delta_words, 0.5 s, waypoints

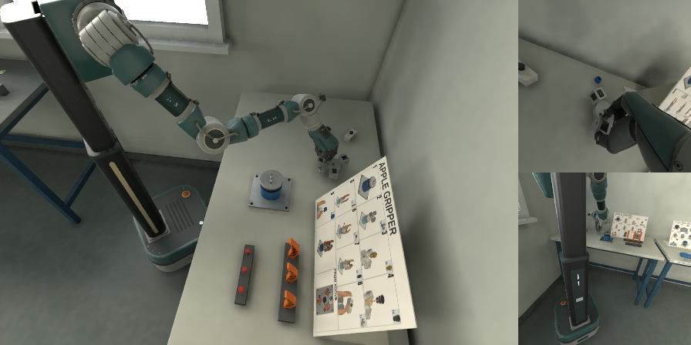R 235 798 693, 0 100 0, 80 0 -61, 12, tips 15 28 124, 15 66 126, 6 44 65, -10 41 58, -21 40 52. Base. Camera 1653, -1 79 61, 100 1 0

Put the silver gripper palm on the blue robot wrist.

R left 16 up 48 near 16 ccw 31 close 12t502517495i502483495m500501497r499502498l500500500 B500500500
